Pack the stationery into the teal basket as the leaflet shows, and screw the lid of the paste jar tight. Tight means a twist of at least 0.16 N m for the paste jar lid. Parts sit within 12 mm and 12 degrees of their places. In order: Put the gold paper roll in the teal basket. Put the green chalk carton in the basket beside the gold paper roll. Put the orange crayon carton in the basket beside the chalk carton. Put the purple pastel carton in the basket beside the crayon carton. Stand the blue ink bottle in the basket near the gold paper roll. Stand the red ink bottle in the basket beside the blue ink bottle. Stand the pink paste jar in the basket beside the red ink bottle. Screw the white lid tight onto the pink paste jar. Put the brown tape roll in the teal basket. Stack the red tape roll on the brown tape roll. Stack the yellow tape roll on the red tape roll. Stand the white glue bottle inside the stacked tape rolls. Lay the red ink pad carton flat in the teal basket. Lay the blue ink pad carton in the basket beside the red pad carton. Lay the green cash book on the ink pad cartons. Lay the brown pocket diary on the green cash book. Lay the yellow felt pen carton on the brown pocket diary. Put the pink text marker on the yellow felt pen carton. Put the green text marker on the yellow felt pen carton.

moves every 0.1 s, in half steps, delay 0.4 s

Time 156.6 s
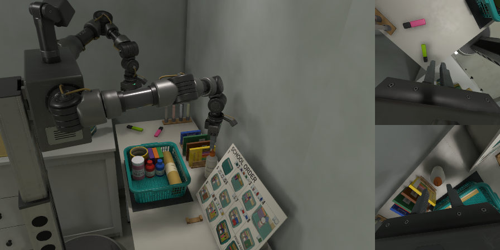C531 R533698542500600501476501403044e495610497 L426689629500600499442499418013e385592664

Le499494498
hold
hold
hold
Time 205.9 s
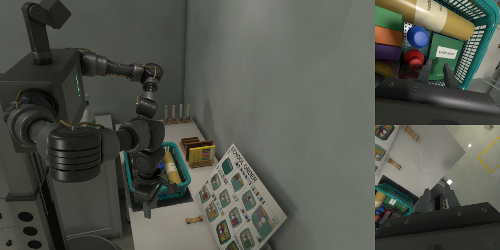C531 R474685425500600500467500406036e442594377 L463725526524591467525461411030e457641608

L604494577519500506500
L610496583519500506500
L609496586521500505500
L602498587521500505500e511470481
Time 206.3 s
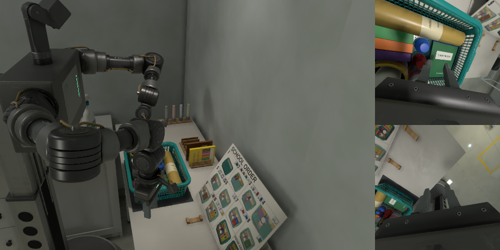C531 R474685424500600500467501406036e442594377 L469713534523593471525465410030e457628613

L602498585521500505500
L603496584521500505500
L600496577520500503500
L591494568517498503500
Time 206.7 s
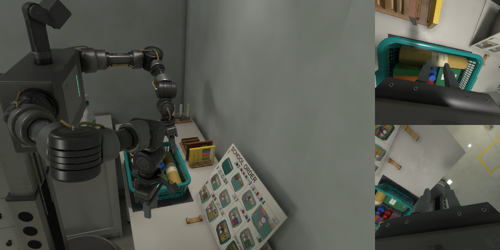C531 R474685425500600500467500406036e442594377 L490712551519597483526479406030e457622615

L566494550514498502500
L540494529510500502500
L518496513
L504498504
